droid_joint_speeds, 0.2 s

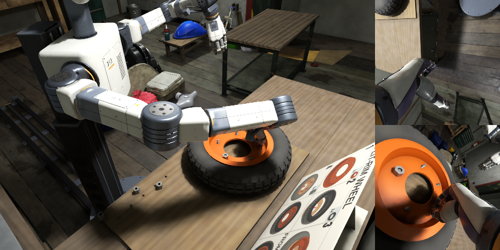R joints 89 26 -97 52 132 -83 -116, 640 -134 81, 21 16 -97, -66 75 -2, 10, tips 15 29 125, 15 65 125, 7 43 74, -10 40 66, -22 39 60. L joints 91 69 -70 112 82 -108 -41, 461 408 226, 4 73 -69, -27 67 69, 96, tips 15 12 123, 21 -105 124, 4 -106 125, -13 -107 121, -28 -104 103. Torso joints 658. Base. Camera 543 -835 700, -15 77 -62, 99 14 -7

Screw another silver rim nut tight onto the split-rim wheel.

[0.00, -0.01, 0.00, 0.00, 0.00, 0.00, 0.01, 0.95, 0.000, 0.030, -0.001, 0.001, -0.022, -0.001, 0.000, 0.000, 0.000, 0.000, 0.000, 0.000, 0.000, 0.000, 0.000, 0.00, 0.00, 0.00, 0.00, 0.00, 0.00, 0.00, 0.00, 0.000, 0.000, 0.000, 0.000, 0.000, 0.000, 0.000, 0.000, 0.000, 0.000, 0.000, 0.000, 0.000, 0.000, 0.000, 0.000, 0.000, 0.000, 0.00]
